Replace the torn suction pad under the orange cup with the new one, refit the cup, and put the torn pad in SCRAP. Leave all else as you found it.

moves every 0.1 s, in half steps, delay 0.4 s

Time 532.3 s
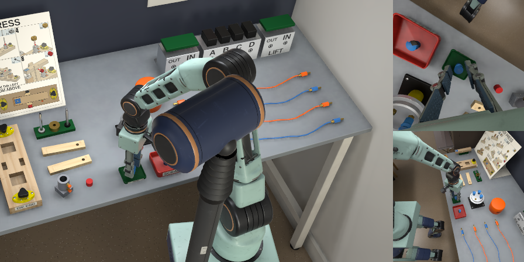C550 R504888536500600500463500407034e552753503

hold
hold
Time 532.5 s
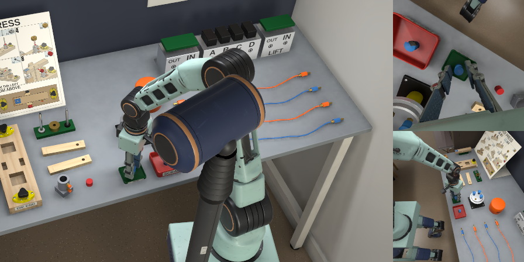C550 R504889536500600500463500407034e552753503

hold
hold
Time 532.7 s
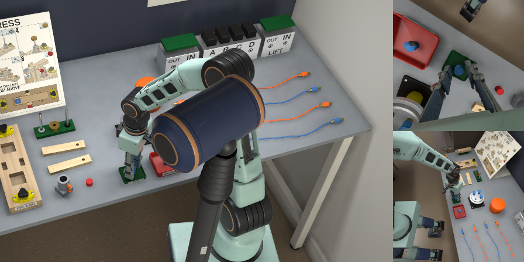C550 R504889536500600500463500407034e552753503

hold
hold
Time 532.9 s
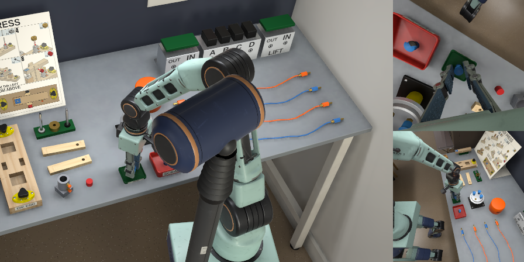C550 R504890536500600500463500407020e552753503

hold
R500480500
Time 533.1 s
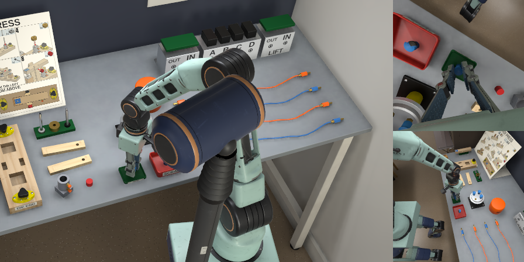C550 R504890536500600500463500407017e552753503

R500456500
R500432500
R500414503
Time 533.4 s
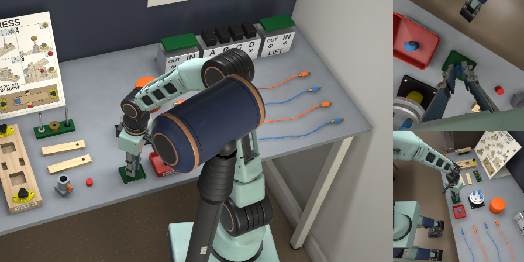C550 R504890536500600500463500407016e552753503

R501402510
R505404523
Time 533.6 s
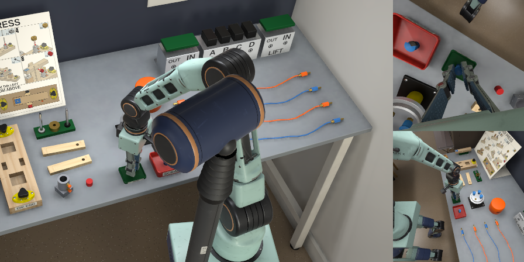C550 R504888536500600500463500407016e552753502

R508422550
R513446578
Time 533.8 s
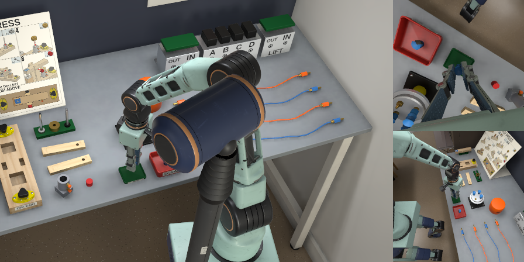C550 R504881536500600501463501407016e555750498

R513474597
R515494601
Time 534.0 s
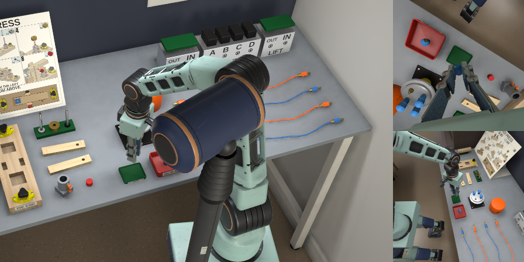C550 R504870537500600501463501407016e559748492

R513502594
R512504581
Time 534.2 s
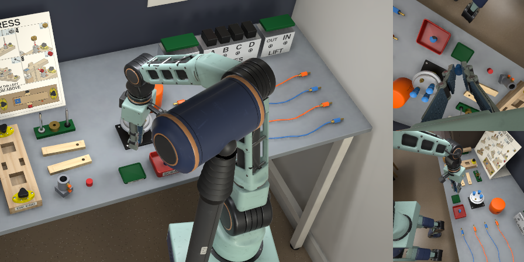C550 R505861541500600501463501407016e561747490

R509502557
R506502538
